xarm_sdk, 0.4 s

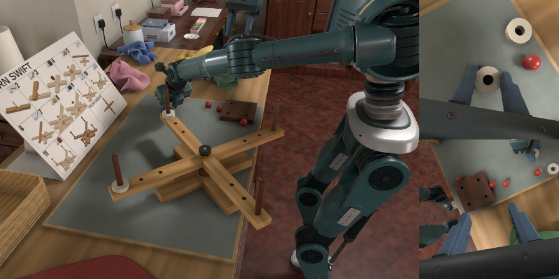R 423 -192 252, 13 48 -87, 97 -23 1, 54. L 633 -53 25, 35 -37 -86, -72 -70 0, 34. Base. Camera 272 927 645, 17 -79 -59, -98 -21 0
right.set_servo_cartesian([422.9, -191.9, 251.5, 179.1, -29.8, 76.9])
right.set_gripper_position(420)
left.set_servo_cartesian([633.4, -53.4, 24.8, 179.8, -30.5, -45.8])
left.set_gripper_position(263)
base.move(0.0, 0.0, 0.0)

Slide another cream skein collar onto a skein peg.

right.set_servo_cartesian([423.1, -191.9, 251.3, 179.0, -29.8, 76.9])
left.set_servo_cartesian([629.8, -48.5, 52.7, 179.8, -30.5, -45.8])
left.set_gripper_position(0)
base.move(0.0, 0.1, 0.0)
